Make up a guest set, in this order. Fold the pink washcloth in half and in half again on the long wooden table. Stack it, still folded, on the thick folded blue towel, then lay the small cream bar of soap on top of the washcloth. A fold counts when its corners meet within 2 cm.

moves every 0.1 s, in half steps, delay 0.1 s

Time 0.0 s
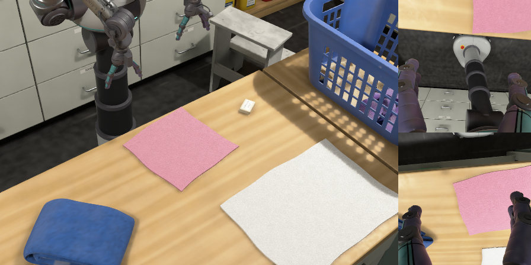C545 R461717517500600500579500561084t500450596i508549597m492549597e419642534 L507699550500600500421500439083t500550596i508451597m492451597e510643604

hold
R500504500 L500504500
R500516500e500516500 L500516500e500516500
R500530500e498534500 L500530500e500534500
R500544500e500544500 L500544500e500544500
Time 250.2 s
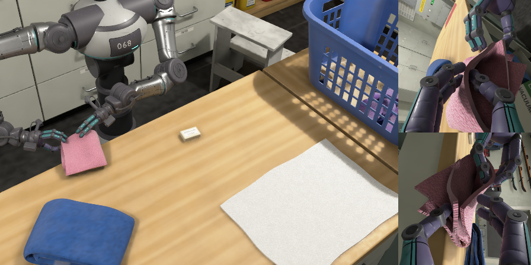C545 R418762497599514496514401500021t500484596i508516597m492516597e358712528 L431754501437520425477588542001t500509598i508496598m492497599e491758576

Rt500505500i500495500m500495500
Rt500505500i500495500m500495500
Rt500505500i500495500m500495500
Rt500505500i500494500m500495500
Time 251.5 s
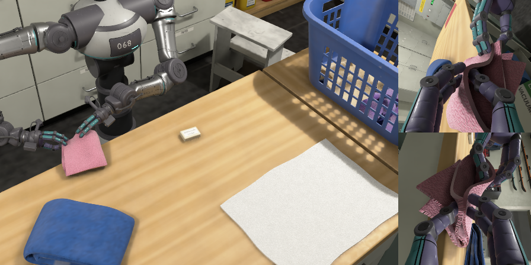C545 R418762497599514496514401500004t500492597i508509599m492506599e358712528 L431754501437520425477588542001t500509598i508496598m492497599e491758576

hold
Rt500520488
hold
hold
hold
hold
Ri500480490
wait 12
Lt500482491i500511494m500514492
Lt500499498i500495500m500496499
Lt500519499i500476500m500475499
Lt500527498i500470499m500472498
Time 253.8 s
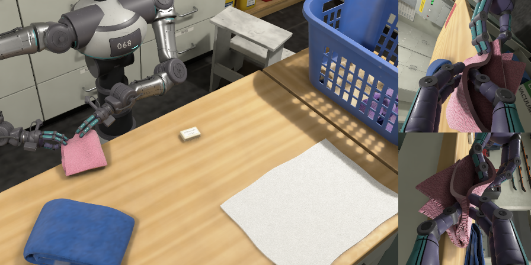C545 R418762497599514496514401500002t500494597i508508599m492506599e358712528 L431754501437520425477588542012t500514597i508490598m492490599e491758576

Lt500526498i500475499m500473498
Lt500513498m500485498
hold
hold
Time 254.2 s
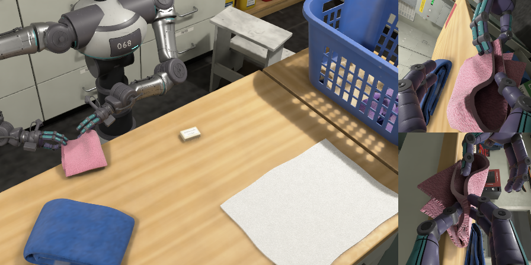C545 R418762497599514496514401500002t500494597i508508599m492506599e358712528 L431754501437520425477588542060t500536596i508465597m492465597e491758576

Lt500499501
hold
L500500502
hold
L502500502
L502500504
L503498506
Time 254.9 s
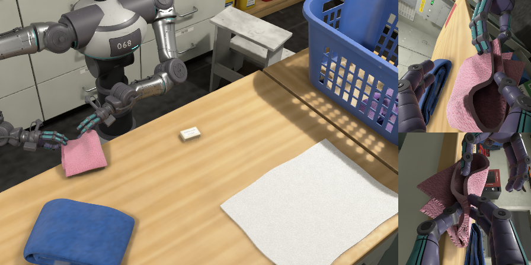C545 R418762497599514496514401500002t500494597i508508599m492506599e358712528 L431754501437520425477588542059t500536596i508465597m492465597e491758576

L505498508
L512498515
L521498526
L524496534
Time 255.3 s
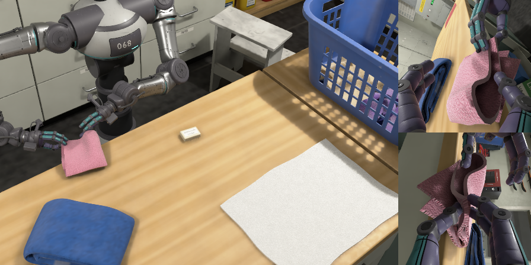C545 R418762497599514496514401500002t500494597i508508599m492506599e358712528 L434754504437520425477588542059t500536596i508465597m492465597e494760579

L522498534
L515502527496502496500
L503508514487504487500
L494514503480506478500
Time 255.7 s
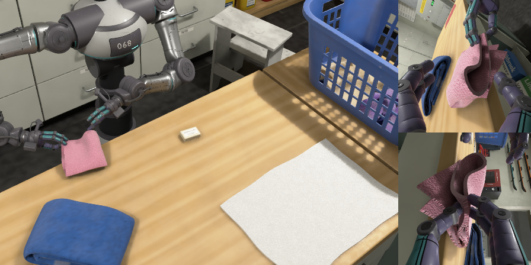C545 R418762497599514496514401500002t500494597i508508599m492506599e358712528 L437755510437519425481590539059t500536596i508465597m492465597e498762583

L490518497479506476500
L490520497477506476500
L488524497477506476500
L483526496478504478500e480514504
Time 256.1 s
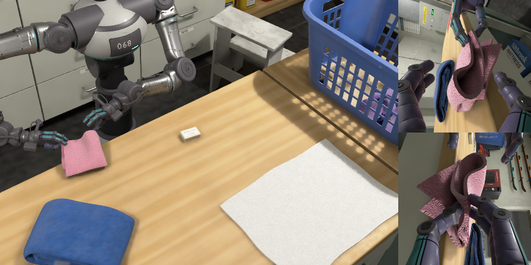C545 R418762497599514496514401500002t500494597i508508599m492506599e358712528 L434759509437518424500597524059t500536596i508465597m492465597e498761582

Re504496496 L481528496478500480500e467524512
L484522498483498488500e471520513
Le485510508
L498502500498500498500
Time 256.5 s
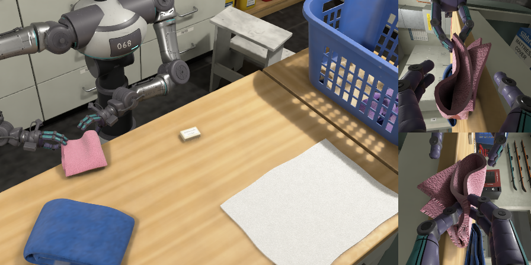C545 R418762497599514496514401500002t500494597i508508599m492506599e358711527 L431763508439515422509599512059t500536596i508465597m492465597e493765584

hold
hold
R500496500 L495500490
R500494500 L490500479e479496488
R500494500 L487500477
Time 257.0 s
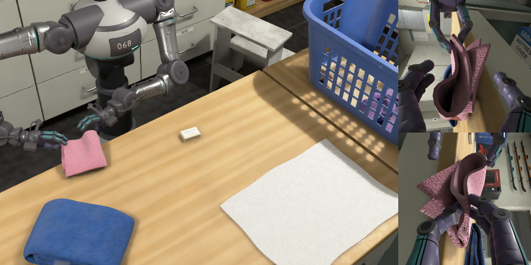C545 R418761497599514496514401500002t500494597i508508599m492506599e358711527 L431764507439515422509599512059t500536596i508465597m492465597e491764583

R500494500 L488498481
R500494502 L490494485
R500494502 L493492489
R500494500 L497490494
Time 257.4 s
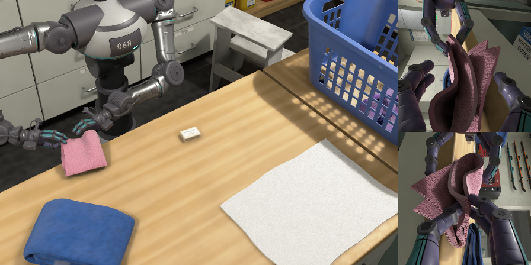C545 R418760497599514496514401500002t500494597i508508599m492506599e358710528 L428763503439515422509599512059t500536596i508465597m492465597e488762580

R500494500 L498488498
R500494500 L498486502
R500494500 L498484502
R500494502 L500486502
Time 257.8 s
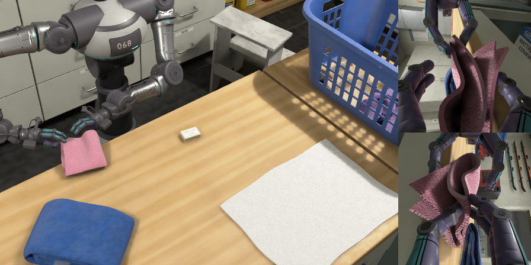C545 R418759497599514496514401500002t500494597i508508599m492506599e358709528 L428760503439515422509599512059t500536596i508465597m492465597e488762579

R500494502 L500486500
R503496506500504500500
R507500511500510500500
R508502515500510500500
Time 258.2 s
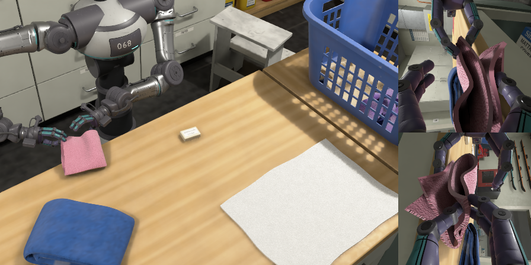C545 R418758498599514494514401499002t500494597i508508599m492506599e358708529 L428758503439515422509599512059t500536596i508465597m492465597e488761579

R507504513500508500500 L500500502
R505506508
R502508504
R500510502
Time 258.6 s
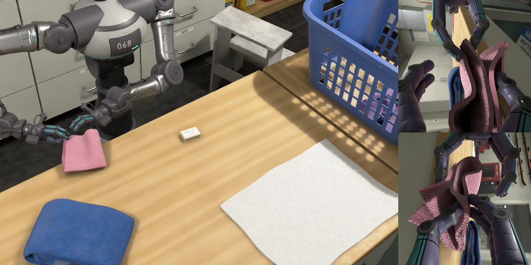C545 R420760500598514489514401499002t500494597i508508599m492506599e357708529 L428758503439515422509599512059t500536596i508465597m492465597e488762579

R500512502
hold
hold
hold
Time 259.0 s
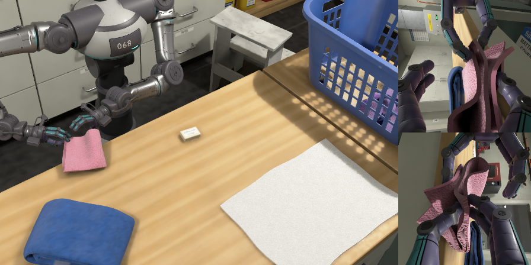C545 R420761500598514489514401499002t500494597i508508599m492506599e357709529 L428758503439515422509599512059t500536596i508465597m492465597e488762579

hold
Lt500497500i500502500m500503500
L500500500t500495500i500504500m500505500
R498498498 L500502500m500505500
Li500504500m500505500
R498498498 L502502502i500504500m500505500
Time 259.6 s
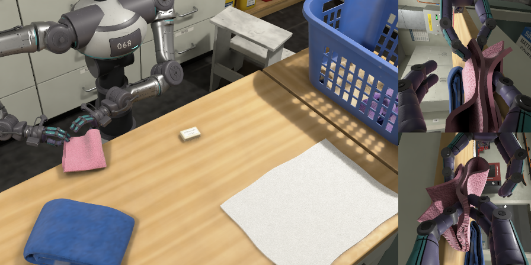C545 R419761500598514489514401498002t500494597i508508599m492506599e357709529 L428759503439515422509599512050t500531596i508470597m492471597e488762579

R498498500 L502502502t500498500i500504500m500505500
R498498500 Li500505500m500505500
L500502500t500497500i500505500m500505500
R498498500 Lt500497500i500505500m500505500
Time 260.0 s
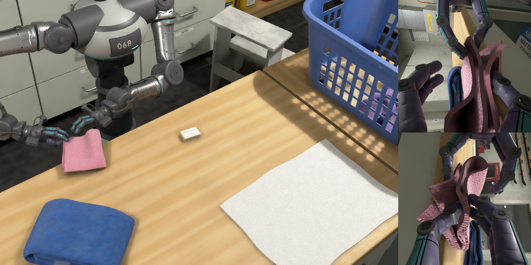C545 R419761500598514489514401499002t500494597i508508599m492506599e357709529 L428759503439515422509599512043t500529596i508474597m492476597e488762579

L500502502t500497500i500505500m500505500
L502502502t500496500i500505500m500505500
R500498500 Lt500495500i500505500m500505500
Lt500495500i500506500m500505500
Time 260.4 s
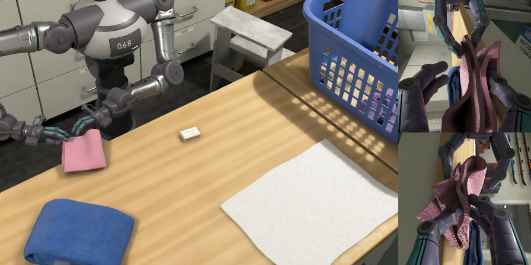C545 R419761500598514489514401499002t500494597i508508599m492506599e357709529 L428760503439515422509599512032t500524596i508480597m492482597e488762580

L500502500t500495500i500506500m500505500
Lt500494500i500506500m500505500
R500498500 L500502502t500494500i500506500m500505500
L502502502t500494500i500506500m500505500
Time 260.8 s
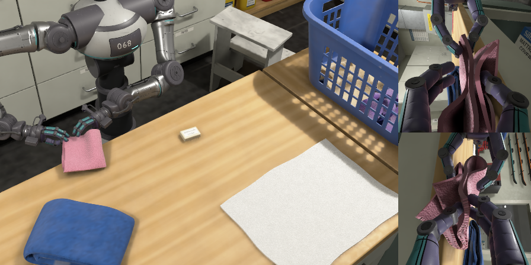C545 R419761500598514489514401499002t500494597i508508599m492506599e357708529 L428760503439515422509599512020t500519597i508487597m492487597e488762580

Lt500494500i500506500m500505500
Lt500494500i500506500m500505500
L500500500t500493500i500506500m500505500
Lt500493500i500506500m500506500
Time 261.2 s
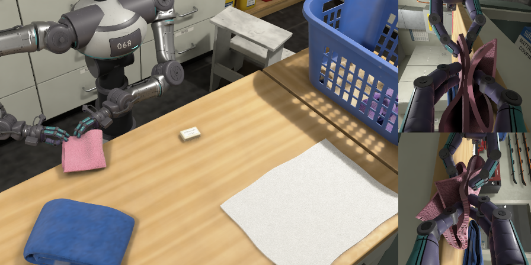C545 R419760500598514489514401499002t500494597i508508599m492506599e357708529 L428761503439515422509599512009t500513597i508493597m492491597e489762580

Lt500492499i500507499m500506499
Lt500491498i500508499m500507499
Lt500496498i500509499m500508499
Li500504498m500508499
Lm500509498
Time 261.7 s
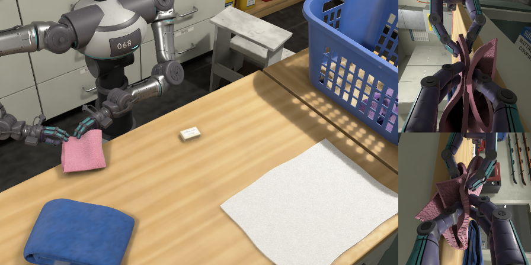C545 R419760500598514489514401499002t500494597i508508599m492506599e357708529 L428760503439515422509599512007t500514598i508496599m492495599e489762580

Lt500487495i500509496m500508496
Lt500480491i500515493m500512493
Lt500476488i500518491m500515491
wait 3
R500498500t500514492i500487493m500487493
R500496500t500496499i500504499m500505499
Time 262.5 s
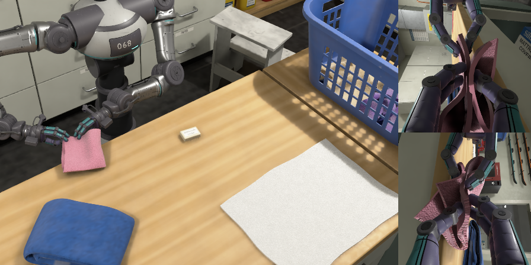C545 R419760500598514489514401499002t500494597i508508599m492506599e357708529 L428760503439515422509599512004t500512598i508496598m492496598e489762580

Rt500475500i500523499m500524499
R498496502t500470499i500527498m500528498
R496496502t500474499i500524498m500525498
R494496501t500487498i500513498m500513498
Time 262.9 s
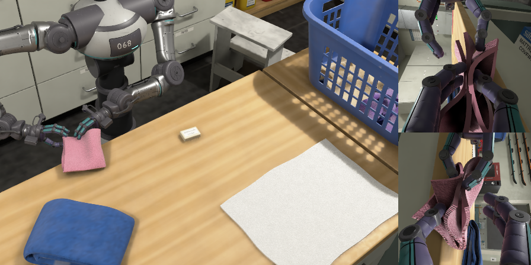C545 R418760500598514489514401499058t500465596i508533597m492533597e357708529 L428761503439515422509599512004t500512598i508496598m492496598e489762580

R490496501t500496499i500505499
R486494502
R476494505
R468496505
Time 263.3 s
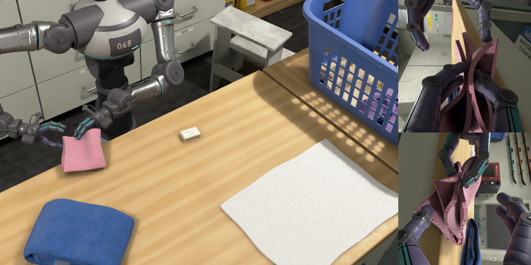C545 R415759500598514489514401498062t500463596i508536597m492536597e357706530 L428761503439515422509599512004t500512598i508496598m492496598e489762580

R474504499500502500500
R485512490500506500500
R496518484500510500500
R506520483500510500500
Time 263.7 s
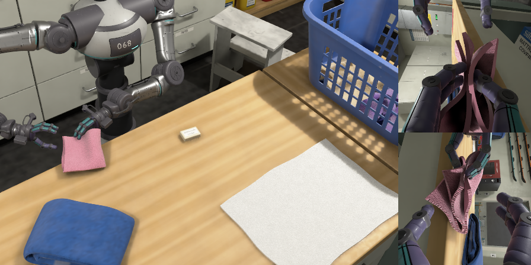C545 R411761499598514485514401498062t500463596i508536597m492536597e357707530 L428761503439515422509599512004t500512598i508496598m492496598e489762580

R512522483500510500500
R512520483500510500500
R507512489
hold
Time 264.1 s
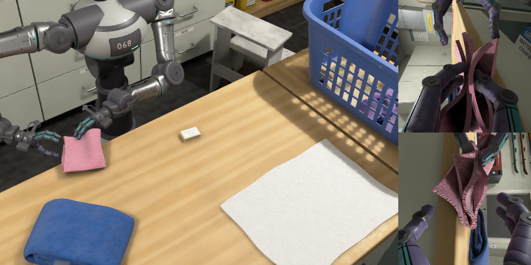C545 R413765495597514479514401497062t500463596i508536597m492536597e357711529 L428761503439515422509599512004t500512598i508496598m492496598e489762580

hold
hold
R511494495
R523490487
R527490487
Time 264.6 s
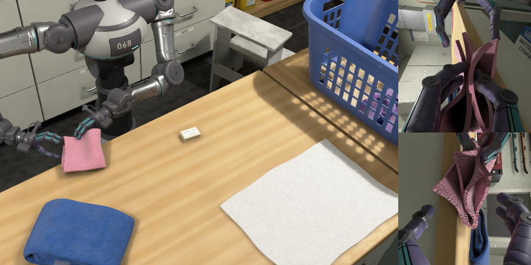C545 R415764494597514479514401497062t500463596i508536597m492536597e357711528 L428761503439515422509599512004t500512598i508496598m492496598e489762580

R525492489
R521492492
R518492496
R512490499
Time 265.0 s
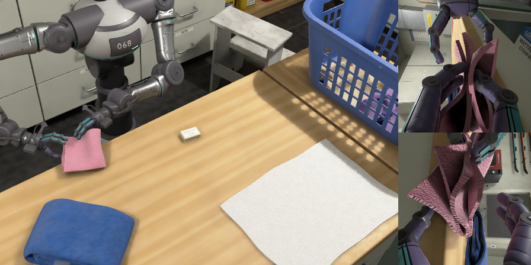C545 R420762492597514479514401497062t500463596i508536597m492536597e358712528 L428761503439515422509599512004t500512598i508496598m492496598e489762580

R506488501
R502484502
R502482502
R502484502
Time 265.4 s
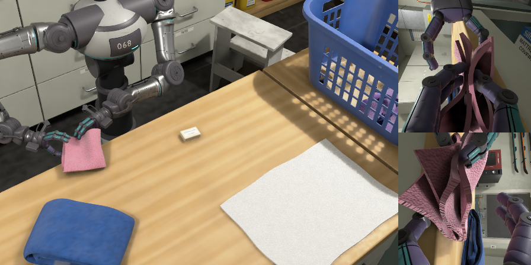C545 R421759492597514479514401497062t500463596i508536597m492536597e357710529 L428761503439515422509599512004t500512598i508496598m492496598e489762580

R502484504500502500500
R503486506500504500500
R505488508
R505490510500502500500
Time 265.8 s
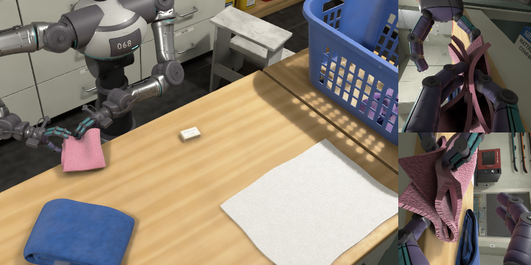C545 R422757493596514478514401497063t500463596i508536597m492536597e357708530 L428760503439515422509599512004t500512598i508497598m492497597e489762580

R507490509500502500500
R507494509500502500500
R507496509500502498500t500501501
hold
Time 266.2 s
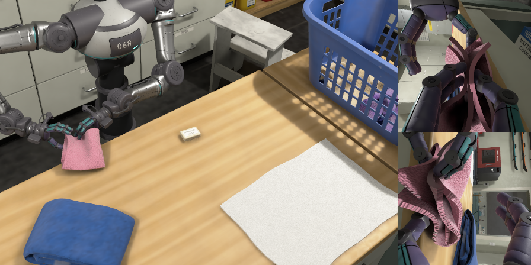C545 R423755495596514476513401497064t500462596i508536597m492536597e356707531 L428760503439515422509599512004t500512598i508497598m492497597e489762580

R500498504t500502501
Lm500513493
Rt500503500
R502500500
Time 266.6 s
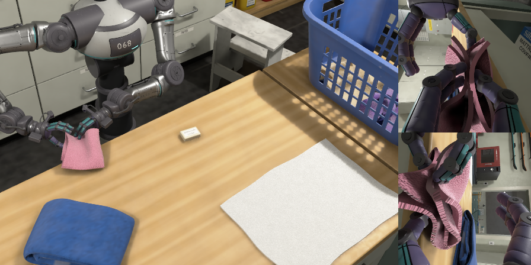C545 R423755496596514476513401497064t500461596i508536597m492536597e356707531 L428760503439515422509599512004t500512598i508497598m492497597e489762580

Rt500504500
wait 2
R502500502
R504500504 L500498500
R505500506500502500500 L500496500
